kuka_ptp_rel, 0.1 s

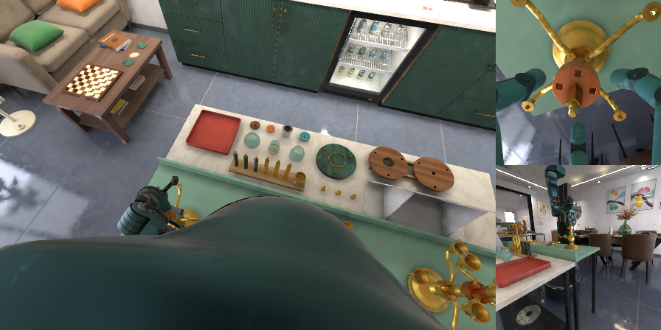R joints -80 2 114 -28 -83 -142, 198 341 997, 5 3 -100, -80 -60 -6, 76, tips 0 -46 152, 40 23 152, -40 23 153. Torso joints 844. Base. Camera 91 18 1719, 44 13 -89, 28 -96 0

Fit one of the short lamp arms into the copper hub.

PTP_REL {A1 -0.01, A2 0.45, A3 1.00, A4 0.05, A5 -1.28, A6 -0.68}
